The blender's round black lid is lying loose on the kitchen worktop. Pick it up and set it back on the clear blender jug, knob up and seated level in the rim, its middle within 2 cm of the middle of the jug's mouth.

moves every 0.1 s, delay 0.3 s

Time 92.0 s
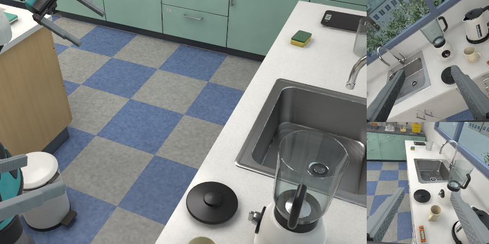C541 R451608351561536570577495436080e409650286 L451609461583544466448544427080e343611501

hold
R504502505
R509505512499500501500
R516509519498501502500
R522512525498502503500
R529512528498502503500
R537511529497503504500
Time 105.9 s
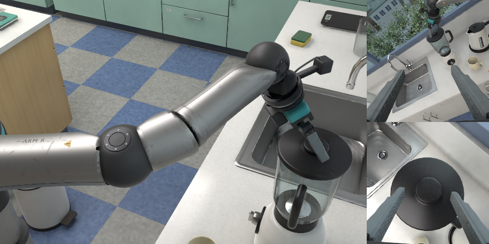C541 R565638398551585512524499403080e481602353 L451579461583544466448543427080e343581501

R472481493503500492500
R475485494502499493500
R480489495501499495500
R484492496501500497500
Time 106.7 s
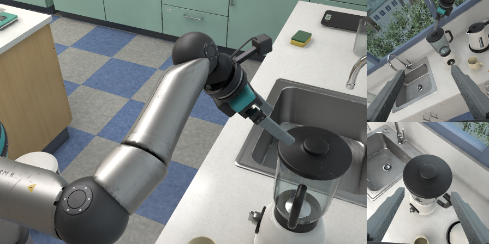C541 R546623392567573516524499403080e474601328 L451579461583544466447543427080e343581501

hold
hold
R500500500
hold
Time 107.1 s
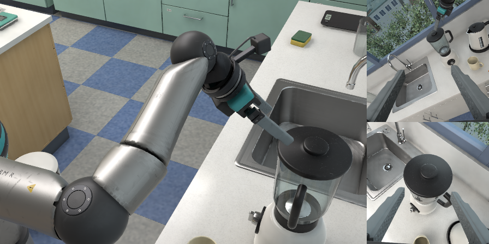C541 R546623393566573516524499403080e474601327 L451579461583544466448543427080e343581501

hold
hold
hold
hold
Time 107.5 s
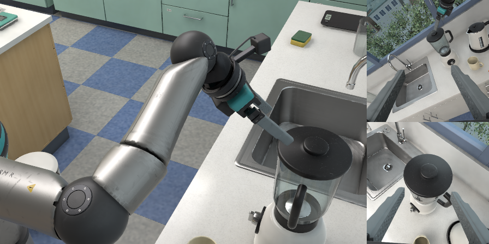C541 R546623393566573516524499403080e474601327 L451579461583544466448544427080e343581501

hold
hold
hold
hold
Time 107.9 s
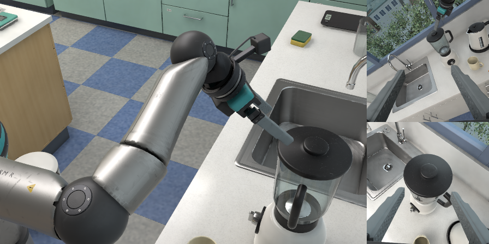C541 R546623393566573516524499403080e474601327 L451579461583544466448544427080e343581501

done
